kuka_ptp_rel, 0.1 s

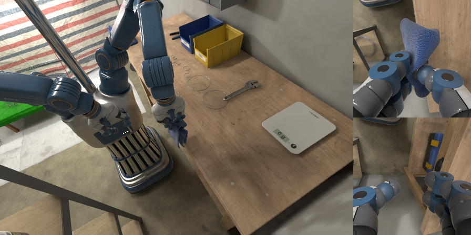R joints 1 35 44 113 -35 48 -32, 371 79 146, 0 30 -95, -10 95 30, 30, tips 0 -27 116, 15 25 117, -15 25 117. L joints 33 28 41 95 139 -70 104, 480 258 157, 0 0 -100, 13 99 0, 0, tips 0 12 117, 18 -8 120, -15 -9 120. Torso joints 160. Camera 825 170 642, -58 18 -80, 47 87 -14

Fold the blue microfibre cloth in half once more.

R: GRIP(30.2)
L: PTP_REL {A1 -0.52, A2 -0.04, A3 -0.23, A4 0.18, A5 0.11, A6 0.12, A7 1.91}
